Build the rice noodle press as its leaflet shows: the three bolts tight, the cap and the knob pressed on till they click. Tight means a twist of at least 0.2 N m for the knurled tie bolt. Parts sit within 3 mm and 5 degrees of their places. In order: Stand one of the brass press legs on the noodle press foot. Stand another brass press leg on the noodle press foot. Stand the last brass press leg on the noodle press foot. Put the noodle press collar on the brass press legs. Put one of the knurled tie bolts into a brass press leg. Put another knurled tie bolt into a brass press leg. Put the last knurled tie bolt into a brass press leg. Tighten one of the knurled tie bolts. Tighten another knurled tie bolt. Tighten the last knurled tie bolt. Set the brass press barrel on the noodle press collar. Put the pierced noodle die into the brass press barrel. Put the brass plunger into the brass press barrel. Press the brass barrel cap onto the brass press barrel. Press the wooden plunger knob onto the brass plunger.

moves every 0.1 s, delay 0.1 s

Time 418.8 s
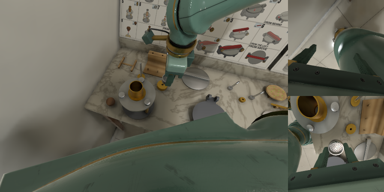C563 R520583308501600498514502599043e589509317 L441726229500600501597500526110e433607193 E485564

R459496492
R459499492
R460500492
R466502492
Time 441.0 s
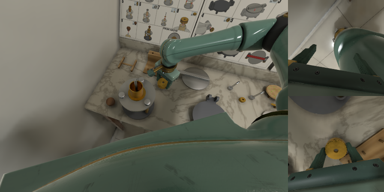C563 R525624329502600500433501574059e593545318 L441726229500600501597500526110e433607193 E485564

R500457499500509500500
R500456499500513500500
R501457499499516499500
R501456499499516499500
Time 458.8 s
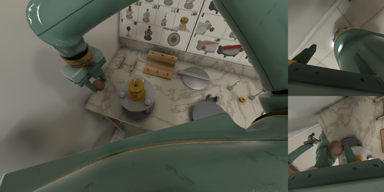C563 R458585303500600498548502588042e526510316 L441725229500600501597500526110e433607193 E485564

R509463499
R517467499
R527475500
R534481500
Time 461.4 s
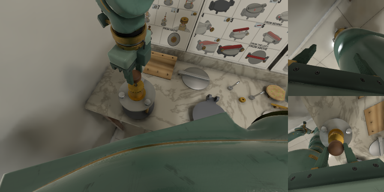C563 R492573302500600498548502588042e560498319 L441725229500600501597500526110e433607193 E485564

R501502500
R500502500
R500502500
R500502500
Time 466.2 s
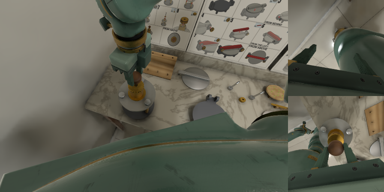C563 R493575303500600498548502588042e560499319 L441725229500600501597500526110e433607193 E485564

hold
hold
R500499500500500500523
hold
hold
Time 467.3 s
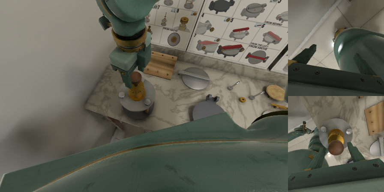C563 R492574302500600498548502588065e560499319 L441725229500600501597500526110e433607193 E485564

R501478500
R506472501
R514471502
R524478505
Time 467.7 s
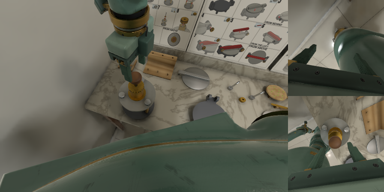C563 R494564303500600498548502588065e563494317 L441725229500600501597500526110e433607193 E485564

R532489508500500500540
R536495509500500500540
R537497508500500500536
R536499508
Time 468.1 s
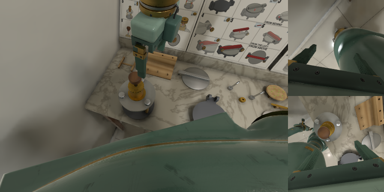C563 R507559306499600498548502588110e577493313 L441725229500600501597500526110e432607193 E485564

R536500508
R537499508
R537498507
R536498507
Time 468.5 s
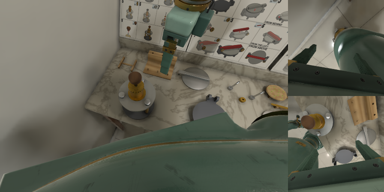C563 R522559310499600498548502588110e593497309 L441725229500600501597500526110e432607193 E485564

R535499507
R531499506
R527499505
R520498504
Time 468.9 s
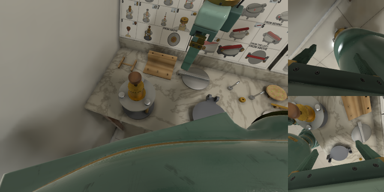C563 R536558312499600498548502588110e607503302 L441725229500600501597500526110e432607193 E485564

R513499502
R507499501
hold
hold
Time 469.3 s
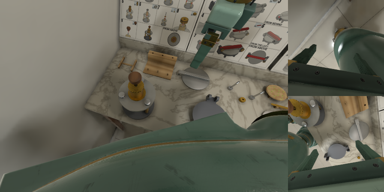C563 R541558313499600498548502588110e612506299 L441725229500600501597500526110e432607193 E485564

hold
hold
R500500500
hold
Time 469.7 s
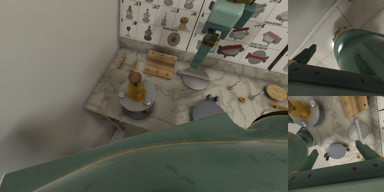C563 R541558313500600498548502588110e612505299 L441725229500600501597500526110e433607193 E485564

hold
hold
hold
hold
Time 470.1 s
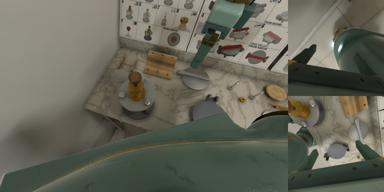C563 R541558313500600498548502588110e612505299 L441725229500600501597500526110e433607193 E485564

done
